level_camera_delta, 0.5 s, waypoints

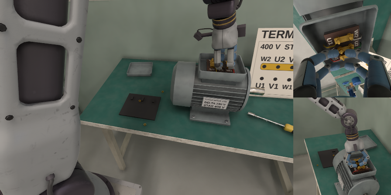R 260 300 478, 34 94 8, 40 -22 89, 12, tips 18 -14 131, 18 14 131, -18 13 131, -18 -13 131. Base. Camera 535, -5 68 73, 100 7 0

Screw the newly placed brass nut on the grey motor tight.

R501500513492404499501t500500500i500500500m500500500r500500500 B500500500
